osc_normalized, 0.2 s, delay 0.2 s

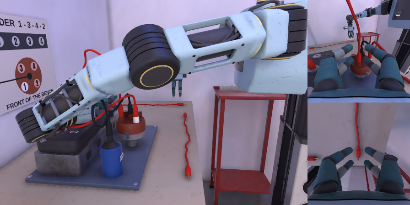R 392 -439 75, 0 0 -100, 13 -99 0, 26, tips 18 -21 131, 19 21 130, -19 21 131, -19 -21 131. L 505 179 191, -34 -94 -1, -94 34 0, 26, tips 19 21 131, 19 -21 131, -19 -21 131, -19 21 131. Base. Camera 201 746 366, 26 -93 -28, -96 -26 -2

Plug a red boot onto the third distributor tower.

[-0.001, -0.002, 0.003, 0.000, 0.000, 0.000, 0.53, 0.000, 0.000, 0.000, 0.000, 0.000, 0.000, 0.000, 0.000, 0.000, 0.000, 0.000, 0.000, 0.000, 0.000, 0.000, 0.000, 0.000, 0.000, 0.54, 0.000, 0.000, 0.000, 0.000, 0.000, 0.000, 0.000, 0.000, 0.000, 0.000, 0.000, 0.000, 0.000, 0.000, 0.000]
